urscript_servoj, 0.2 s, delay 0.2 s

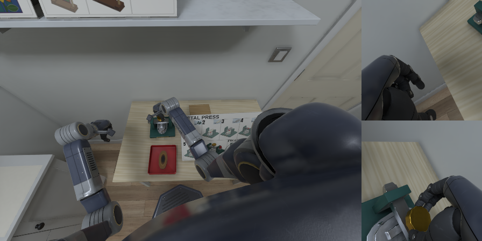R joints -12 19 6 80 1 -62 -4, 560 -126 128, 0 1 -100, 98 17 0, 33, tips 14 23 124, 23 71 125, 6 72 125, -11 43 56, -22 41 51. L joints -3 20 1 93 8 -80 -23, 530 159 193, -1 10 -99, -92 40 5, 23, tips 15 -21 124, 15 -73 125, 6 -44 74, -10 -40 66, -21 -39 60. Torso joints 759. Base. Head -27 57. Camera 96 -32 788, 49 -25 -84, -46 -89 0
servoj([-0.2134, 0.3339, 0.1091, 1.3951, 0.0162, -1.0844, -0.0769]) # right
rq_move(167) # right
set_thumb([0.014, 0.023, 0.124]) # right
set_index([0.023, 0.071, 0.125]) # right
set_middle([0.006, 0.072, 0.125]) # right
set_ring([-0.011, 0.043, 0.056]) # right
set_little([-0.022, 0.041, 0.051]) # right
servoj([-0.0567, 0.3492, 0.0244, 1.6246, 0.1361, -1.3901, -0.3942]) # left
rq_move(195) # left
set_thumb([0.015, -0.021, 0.124]) # left
set_index([0.015, -0.073, 0.125]) # left
set_middle([0.006, -0.044, 0.074]) # left
set_ring([-0.010, -0.040, 0.066]) # left
set_little([-0.021, -0.039, 0.060]) # left
set_torso([0.759])
set_base([0.000, 0.000, 0.0000])
set_head([-0.4725, 0.9885])

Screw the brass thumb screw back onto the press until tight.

servoj([-0.6023, 0.4632, 0.3743, 1.2515, -0.6781, -1.2967, 0.9573]) # right
rq_move(207) # right
set_thumb([0.017, 0.053, 0.114]) # right
set_index([0.022, 0.055, 0.121]) # right
set_middle([0.006, 0.056, 0.120]) # right
set_ring([-0.011, 0.043, 0.055]) # right
set_little([-0.021, 0.041, 0.052]) # right
servoj([-0.0567, 0.3498, 0.0244, 1.6257, 0.1362, -1.3914, -0.3939]) # left
rq_move(196) # left
set_thumb([0.016, -0.021, 0.124]) # left
set_index([0.015, -0.072, 0.125]) # left
set_base([0.000, 0.000, 0.0001])
